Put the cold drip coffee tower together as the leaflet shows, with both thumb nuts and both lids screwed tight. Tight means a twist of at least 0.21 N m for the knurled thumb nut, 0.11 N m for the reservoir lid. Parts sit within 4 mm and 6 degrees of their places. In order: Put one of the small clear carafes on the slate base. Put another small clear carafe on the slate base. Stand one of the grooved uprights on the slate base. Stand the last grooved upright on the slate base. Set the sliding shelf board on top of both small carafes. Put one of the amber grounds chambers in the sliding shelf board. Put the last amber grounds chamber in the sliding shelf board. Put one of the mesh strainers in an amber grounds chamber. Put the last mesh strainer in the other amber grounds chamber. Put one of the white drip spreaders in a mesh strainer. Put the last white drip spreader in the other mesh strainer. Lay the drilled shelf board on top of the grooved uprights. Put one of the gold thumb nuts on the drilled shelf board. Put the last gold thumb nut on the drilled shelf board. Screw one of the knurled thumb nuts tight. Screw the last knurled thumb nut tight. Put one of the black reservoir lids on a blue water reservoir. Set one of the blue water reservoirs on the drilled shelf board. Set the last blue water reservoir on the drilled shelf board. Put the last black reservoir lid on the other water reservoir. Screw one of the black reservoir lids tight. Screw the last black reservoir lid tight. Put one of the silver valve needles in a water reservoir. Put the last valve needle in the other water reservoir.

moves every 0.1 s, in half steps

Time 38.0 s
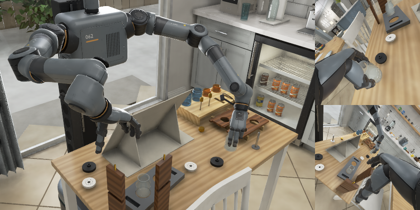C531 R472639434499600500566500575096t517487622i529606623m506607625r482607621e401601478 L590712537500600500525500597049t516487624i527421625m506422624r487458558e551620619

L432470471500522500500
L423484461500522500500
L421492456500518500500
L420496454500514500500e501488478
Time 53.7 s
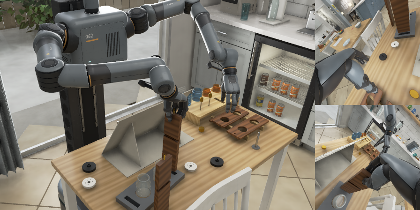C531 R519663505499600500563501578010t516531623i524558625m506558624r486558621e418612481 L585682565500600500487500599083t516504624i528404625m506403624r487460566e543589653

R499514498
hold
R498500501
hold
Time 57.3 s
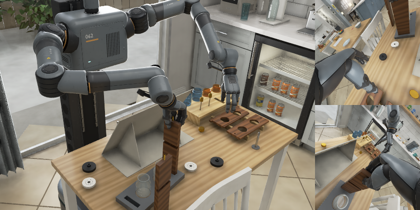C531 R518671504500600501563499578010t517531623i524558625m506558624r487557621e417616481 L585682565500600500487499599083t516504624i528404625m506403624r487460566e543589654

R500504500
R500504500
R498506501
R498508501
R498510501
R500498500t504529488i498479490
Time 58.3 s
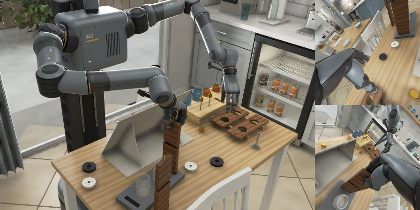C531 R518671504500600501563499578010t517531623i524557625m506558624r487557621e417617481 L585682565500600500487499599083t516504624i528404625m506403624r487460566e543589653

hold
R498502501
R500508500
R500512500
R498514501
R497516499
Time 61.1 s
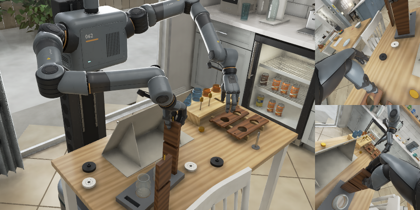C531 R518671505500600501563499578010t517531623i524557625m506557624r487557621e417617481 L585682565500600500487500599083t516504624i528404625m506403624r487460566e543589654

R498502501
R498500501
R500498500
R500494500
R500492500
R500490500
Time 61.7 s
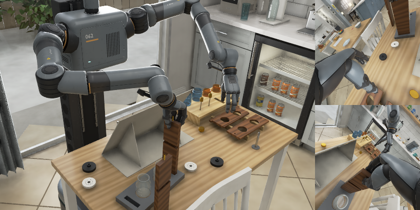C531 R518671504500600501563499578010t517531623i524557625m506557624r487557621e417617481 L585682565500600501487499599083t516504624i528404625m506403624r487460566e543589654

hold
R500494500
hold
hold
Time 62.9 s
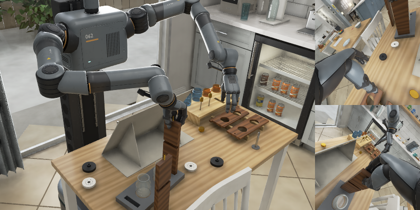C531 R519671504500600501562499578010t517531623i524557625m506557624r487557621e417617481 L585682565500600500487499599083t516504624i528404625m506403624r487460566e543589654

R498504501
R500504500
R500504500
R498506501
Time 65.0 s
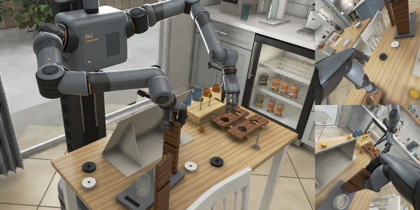C531 R518671504500600501563499578028t517522624i525567625m506567624r486565621e417617481 L585682565500600500487499599083t516504624i528404625m506403624r487460566e543589654

Rt500488500i501515500m500514500r499516500
Rt500493500m500511500r499511500
Rr499507500
hold
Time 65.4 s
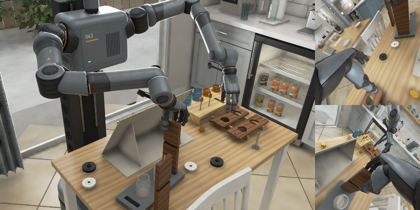C531 R518671504500600501563499578050t517513624i526579625m506580624r484580621e417617481 L585682565500600500487499599083t516504624i528404625m506403624r487460566e543589654

Ri500501500r500501500
hold
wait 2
R498494501
R498488501
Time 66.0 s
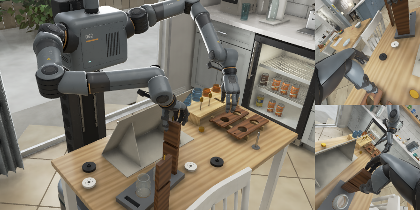C531 R518671504500600501563499578050t516513624i527580625m506580624r484580621e417617481 L585682565500600500487499599083t516504624i528404625m506403624r487460566e543589654

R500476500
R500468500
R500456500
R500448500
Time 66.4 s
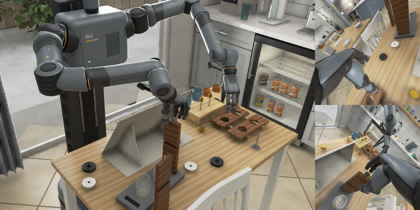C531 R518663504500600501562499578050t517513624i527580625m506580624r484580621e417615481 L585682565500600500487499599083t516504624i528404625m506403624r487460566e543589654

R497440492500506500500
R496438482501512502500
R494456472501520502500e483472493
R496482463500528500500
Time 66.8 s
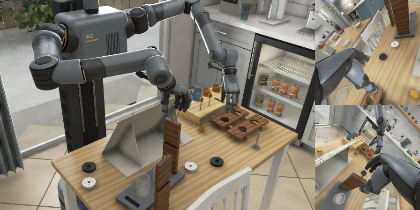C531 R518653500500600501571499570050t517513624i527580625m506580624r484580621e415609480 L585682565500600500487500599083t516504624i528404625m506403624r487460566e543589654

R495498461500532500500
R493504462500532500500
R493504462500532500500
R496502463500532500500
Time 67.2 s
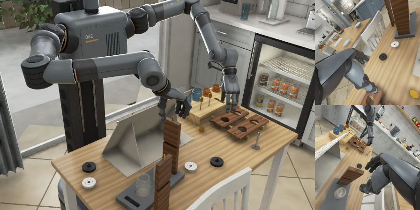C531 R516653491500600501586500551050t517513624i527580625m506580624r484580621e409608479 L585682565500600500487500599083t516504624i528404625m506403624r487460566e543589654

R495500461500532500500
R493500462500530500500
R493500462500530500500
R495502461500532500500e480486498
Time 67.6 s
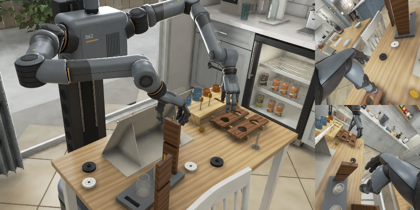C531 R515653483500600502596500530050t517513624i527580625m506580624r484580621e404607478 L585682565500600500487500599083t516504624i528404625m506403624r487460566e543589654

R496500463500532500500
R494500464498532501500
R494502464498532501500
R496500463500532500500
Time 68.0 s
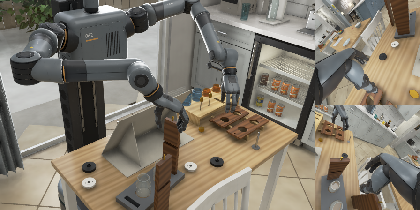C531 R514653475500600501600500506050t517513624i527580625m506580624r484580621e401604478 L585682565500600501487499599083t516504624i528404625m506403624r487460566e543588653

R496498463500532500500
R495498461498532501500
R493498462498530501500
R493498462500530500500
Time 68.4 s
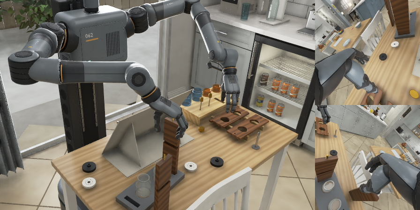C531 R513653467500600501598501482050t517513624i527580625m506580624r484580621e399604478 L585682565500600500487499599083t516504624i528404625m506403624r487460566e543588653

R495498461500532500500
R495498461498532501500
R493500462498532501500
R491500463500532500500e500496500
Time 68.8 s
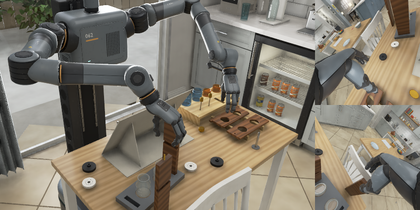C531 R512653459500600501591501459050t517513624i527580625m506580624r484580621e399604478 L585682565500600500487500599083t516504624i528404625m506403624r487460566e543588653

R492500460500532500500
R494500458498532501500
R496518465498526501500
R498538471500522500500
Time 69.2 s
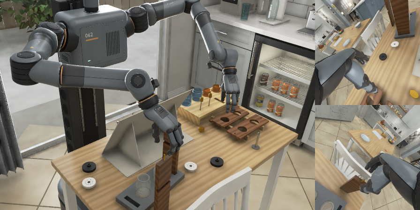C531 R511655451500600501580501440050t517513624i527580625m506580624r484580621e401604478 L585682565500600500487499599083t516504624i528404625m506403624r487460566e543588653

R499552485500514500500
R498556494
R500552500e503518501
R498546501
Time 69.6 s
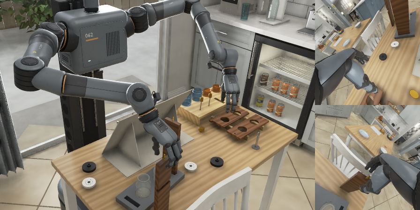C531 R511667449500600501578501437050t517513624i527580625m506580624r484580621e402609478 L585682565500600500487499599083t516504624i528404625m506403624r487460566e543588653

R498538501
R498530501
R500522500
R500514500
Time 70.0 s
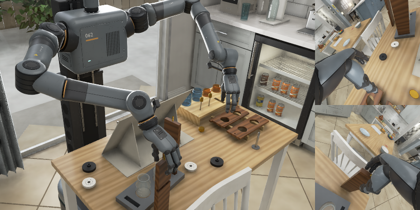C531 R511672449500600501578501437050t517513624i527580625m506580624r484580621e402612478 L585682565500600500487499599083t516504624i528404625m506403624r487460566e543588653

R501508502
hold
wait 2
Rt500505500i500495500m500496500r500495500
Rm500495500
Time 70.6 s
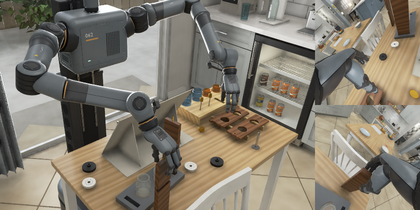C531 R511673449500600501578501437049t517514624i526579625m506579624r485579621e402613478 L585682565500600500487499599083t516504624i528404625m506403624r487460566e543588653

Rt500505500i499494500m500495500r500495500
Rt500504500i499494500m500495500r500495500
Rt500504500i499494500m500495500r500495500
Rt500504500i499494500m500495500r500495500
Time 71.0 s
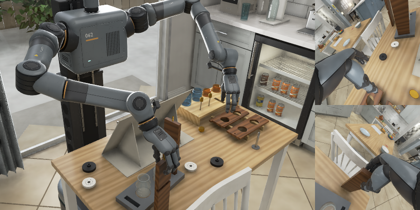C531 R511673449500600501578501437035t517520624i526571625m506572624r485572621e402613478 L585682565500600500487499599083t516504624i528404625m506403624r487460566e543588653

Rt500505500i499494500m500495500r500495500
Rt500505500i499494500m500495500r500495500
Rt500505500i499494500m500495500r500495500
Rt500505500i499493500m500495500r500495500
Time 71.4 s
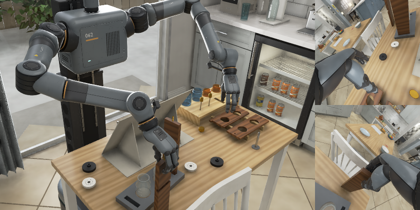C531 R511673449500600501578501437023t517525624i525564625m506566624r486566621e402613478 L585682565500600500487499599083t516504624i528404625m506403624r487460566e543588653

Rt500505500i499493500m500495500r500495500
Rt500505499i499493499m500495500r500495500
Rt500506499i499494499m500495500r500495500
Rt500501500i500498499m500495500r500495500
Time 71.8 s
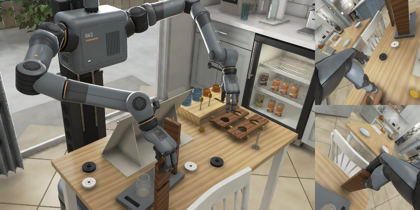C531 R511673449500600501578501437014t516529624i524558625m506560625r486560621e402613478 L585682565500600500487499599083t516504624i528404625m506403624r487460566e543588653

Rm500495500r501494500
Rt501505499i500496499m500499500r500499499
Rt502518495i499490497m500498498r500497499
Rt503529490i499484494m500495497r500496499
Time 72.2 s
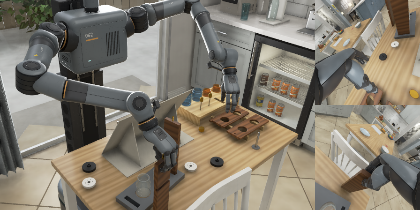C531 R511673449500600501578501437012t517529624i524557625m506558625r486557621e402613478 L585682565500600500487499599083t516504624i528404625m506403624r487460566e543588653

Rt504533487i498481492m500492496r500496499
Rr500495498
Ri498480491m500492496r500494498
Rt504532487r500495498
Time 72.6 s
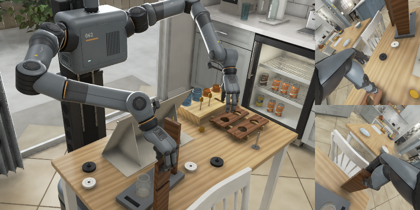C531 R511673449500600501578501437010t517530624i524557625m506557624r487557621e402613478 L585682565500600500487499599083t516504624i528404625m506403624r487460566e543588653

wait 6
R500494500
R500488500
R500476500
R499468503
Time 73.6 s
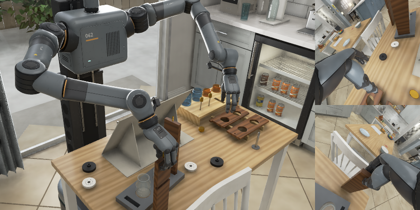C531 R511670449500600501578501437010t517530624i524557625m506557624r487557621e402612478 L585682564500600501487499599083t516504624i528404625m506403624r487460566e543588653

R497458503500498500500
R496454501500496500500
R489460500500486500500
R483474500500476500500
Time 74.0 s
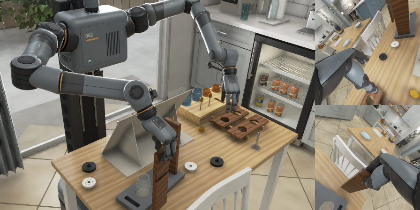C531 R509662450500600501582501443010t517530624i524557625m506557624r487557621e400608478 L585682565500600500487499599083t516504624i528404625m506403624r487460566e543588653

R480486498500470500500e476480498
R481494500500468500500
R480496503500468500500
R481496500500468500500
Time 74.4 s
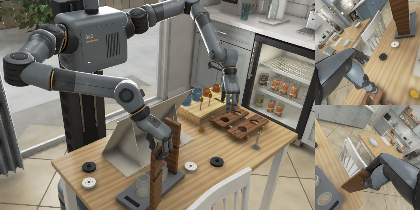C531 R505661450500600500593500464010t517530624i524557625m506557624r487557621e395605478 L585682564500600500487500599083t516504624i528404625m506403624r487460566e543589654

R479500501500468500500
R478498499502468499500
R479498501502468499500
R479496501500470500500
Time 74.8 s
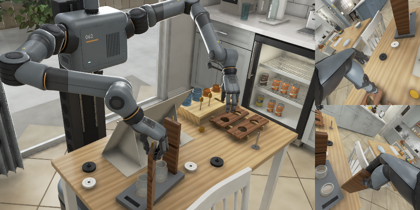C531 R501661450500600501599500487010t517530624i524557625m506557624r487557621e391605478 L585682565500600500487499599083t516504624i528404625m506403624r487460566e543589654

R479496501500468500500
R479496501500468500500
R479498501500468500500
R479500501500468500500
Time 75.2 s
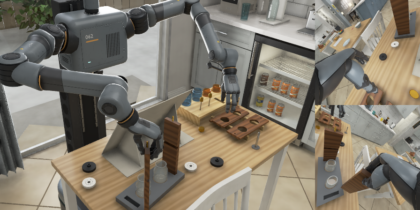C531 R496661450500600501599500511010t517530624i524557625m506557624r487557621e390606478 L585682565500600500487499599083t516504624i528404625m506403624r487460566e543589654

R479498501500468500500e502500499
R477498502500468500500
R480496503500468500500
R480500509501468502500
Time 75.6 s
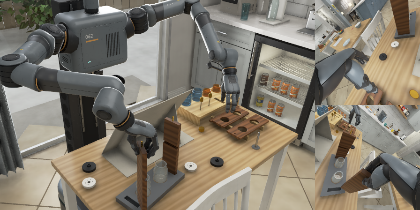C531 R492661450500600501594499535010t517530624i524557625m506557624r487557621e390607478 L585682565500600500487499599083t516504624i528404625m506403624r487460566e543589654

R481498513501468502500t503532486m500493497
R480498516499468503500
R479498520498468501500
R481500524500468500500
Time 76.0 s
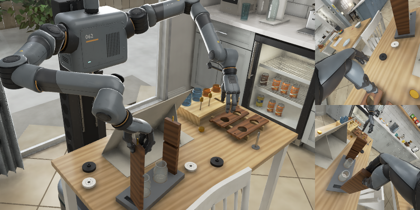C531 R487661454500600500583500556010t516531623i524557625m506558624r487557621e391608478 L585682565500600500487499599083t516504624i528404625m506403624r487460566e543589654

R483498523501470502500
R485498522501472502500
R486498522501474502500e502494499
R486500520501478502500
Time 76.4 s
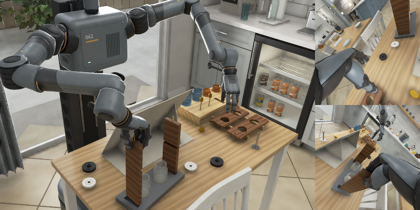C531 R484661459499600500570501572010t516531623i524557625m506558624r487557621e391608478 L585683565500600501487499599083t516504624i528404625m506403624r487460566e543589654

R488506515501482502500
R491512512500486500500
R496518508500492500500
R499520503
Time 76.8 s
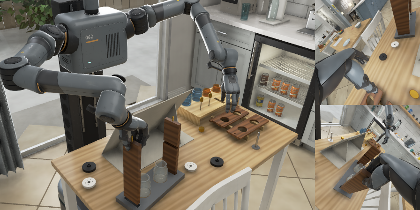C531 R482664461499600500563501577010t516531623i524557625m506558624r487557621e391609478 L585682565500600500487499599083t516504624i528404625m506403624r487460566e543590654

R500516500
R500510500
hold
R498500501
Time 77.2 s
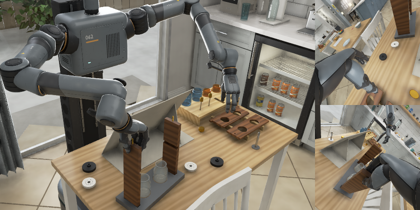C531 R482666461499600500563501577010t516531623i524557625m506558624r487557621e392611478 L585682565500600500487499599083t516504624i528404625m506403624r487460566e543590654

hold
hold
hold
hold
R498500501
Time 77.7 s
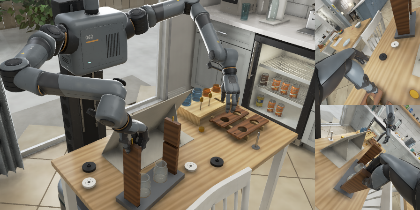C531 R482666461499600500563501577010t516531623i524557625m506558624r487557621e392611478 L585682565500600500487499599083t516504624i528404625m506403624r487460566e543590654

hold
R498500501502500499500
R498500501
R498500501501502497500
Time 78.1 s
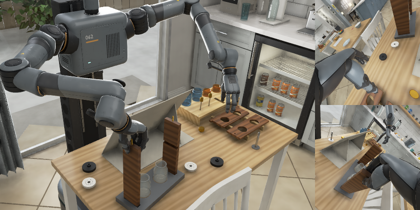C531 R482667461499600501563500577010t516531623i524557625m506558624r487557621e391611478 L585682565500600500487499599083t516504624i528404625m506403624r487460566e543590654

R498500501
R496500501
hold
hold
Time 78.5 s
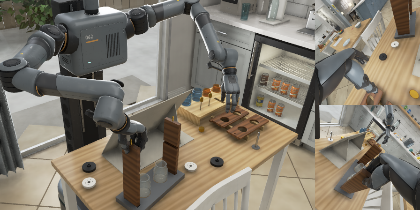C531 R482667461500600501564499577010t516531623i524557625m506558624r487557621e390611478 L585682565500600500487499599083t516504624i528404625m506403624r487460566e543590654

hold
hold
R501498502500498500500
hold
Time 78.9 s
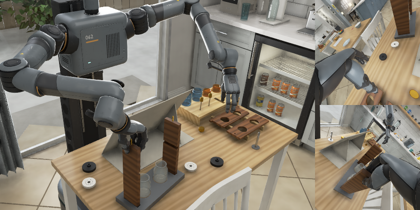C531 R482667461500600501563499577010t516531623i524557625m506558624r487557621e390611478 L585682565500600500487499599083t516504624i528404625m506403624r487460566e543590654

R501500502
hold
R501502502
R501502502
